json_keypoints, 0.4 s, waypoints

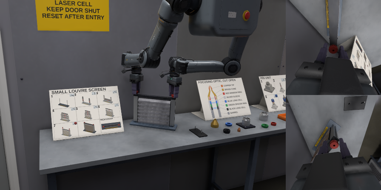R 343 -12 227, 0 0 -100, -100 5 0, 39. L 530 154 226, 0 0 -100, -52 86 1, 39. Base. Camera -867 986 643, 82 -52 -26, -53 -85 2
{"right": {"points": [343.0, -12.2, 346.7, 372.5, -13.6, 226.8, 313.8, -10.4, 226.7]}, "left": {"points": [530.6, 153.7, 345.8, 515.0, 179.4, 226.0, 545.4, 129.1, 225.7]}, "base": [0.0, 0.0, 0.000]}

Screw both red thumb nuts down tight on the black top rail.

{"right": {"points": [342.6, -11.7, 346.8, 370.2, -1.2, 226.9, 315.1, -21.7, 226.8]}, "left": {"points": [530.3, 153.1, 345.6, 505.7, 170.3, 225.7, 553.6, 136.3, 225.4]}, "base": [-0.1, 0.0, 0.000]}
